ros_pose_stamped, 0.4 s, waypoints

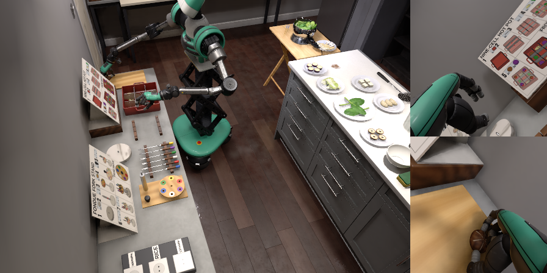R 639 -326 10, 0 0 -100, 97 24 0, 24, tips 17 20 106, 16 75 107, 6 44 66, -9 40 59, -21 40 54. L 541 348 234, 67 0 -74, -70 34 -63, 31, tips 15 -24 124, 23 -70 125, 6 -70 125, -10 -40 66, -22 -38 59. Base. Camera 768 1719 1435, -29 -61 -74, -90 43 0
right_pose: {position: {x: 0.6387, y: -0.3257, z: 0.0101}, orientation: {x: 0.616, y: 0.788, z: 0.000, w: 0.002}}
right_gripper: {position: 0.0240}
right_thumb: {thumb_x: 0.0166, thumb_y: 0.0201, thumb_z: 0.1063}
right_index: {index_x: 0.0163, index_y: 0.0746, index_z: 0.1074}
right_middle: {middle_x: 0.0063, middle_y: 0.0436, middle_z: 0.0664}
right_ring: {ring_x: -0.0095, ring_y: 0.0405, ring_z: 0.0589}
right_little: {little_x: -0.0213, little_y: 0.0399, little_z: 0.0535}
left_pose: {position: {x: 0.5408, y: 0.3480, z: 0.2337}, orientation: {x: -0.536, y: 0.764, z: -0.204, w: 0.295}}
left_gripper: {position: 0.0309}
left_thumb: {thumb_x: 0.0150, thumb_y: -0.0240, thumb_z: 0.1243}
left_index: {index_x: 0.0234, index_y: -0.0698, index_z: 0.1252}
left_middle: {middle_x: 0.0064, middle_y: -0.0700, middle_z: 0.1253}
left_ring: {ring_x: -0.0097, ring_y: -0.0404, ring_z: 0.0662}
left_little: {little_x: -0.0215, little_y: -0.0385, little_z: 0.0590}
base: {forward: 0.0000, left: 0.0000, turn_left: 0.000}

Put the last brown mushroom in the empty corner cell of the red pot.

right_pose: {position: {x: 0.6381, y: -0.3271, z: 0.0162}, orientation: {x: 0.616, y: 0.788, z: -0.001, w: 0.001}}
right_gripper: {position: 0.0093}
right_thumb: {thumb_x: 0.0161, thumb_y: 0.0228, thumb_z: 0.1063}
right_index: {index_x: 0.0173, index_y: 0.0707, index_z: 0.1066}
right_middle: {middle_x: 0.0063, middle_y: 0.0443, middle_z: 0.0640}
right_ring: {ring_x: -0.0105, ring_y: 0.0415, ring_z: 0.0572}
right_little: {little_x: -0.0212, little_y: 0.0406, little_z: 0.0524}
left_pose: {position: {x: 0.5410, y: 0.3478, z: 0.2336}, orientation: {x: -0.536, y: 0.764, z: -0.204, w: 0.295}}
left_gripper: {position: 0.0312}
left_thumb: {thumb_x: 0.0150, thumb_y: -0.0242, thumb_z: 0.1243}
left_index: {index_x: 0.0234, index_y: -0.0696, index_z: 0.1252}
left_middle: {middle_x: 0.0064, middle_y: -0.0693, middle_z: 0.1252}
left_ring: {ring_x: -0.0098, ring_y: -0.0405, ring_z: 0.0657}
left_little: {little_x: -0.0213, little_y: -0.0385, little_z: 0.0591}
